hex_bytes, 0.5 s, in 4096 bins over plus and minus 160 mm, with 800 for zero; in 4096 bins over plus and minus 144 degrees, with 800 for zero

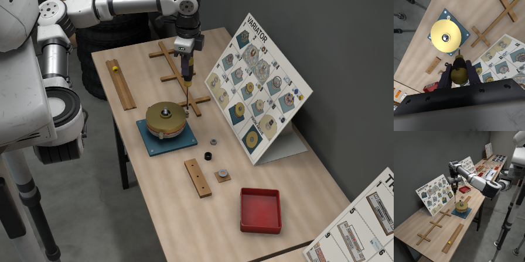R -6 887 1118, 0 100 0, 26 0 97, 31. Base. Camera 1982, 2 72 70, 100 -3 0

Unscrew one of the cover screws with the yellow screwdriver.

7DD81E8188007FCB7AFF3800800800
